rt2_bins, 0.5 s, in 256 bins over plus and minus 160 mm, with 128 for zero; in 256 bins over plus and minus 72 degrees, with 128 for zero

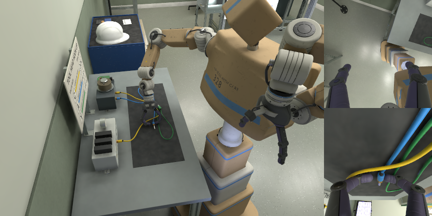R 313 -302 1, 12 52 -85, -96 26 3, 22, tips 0 -19 129, 0 20 131. L 256 318 473, 0 0 -100, 0 -100 0, 126, tips 0 75 146, 0 -74 147. Base. Camera 696 582 975, -34 -67 -66, -89 46 -1

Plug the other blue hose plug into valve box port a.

0 128 128 128 128 128 128 220 128 134 127 128 128 128 128 128 128 128 128 128 0 128 128 128 128 128 128 128 128 128
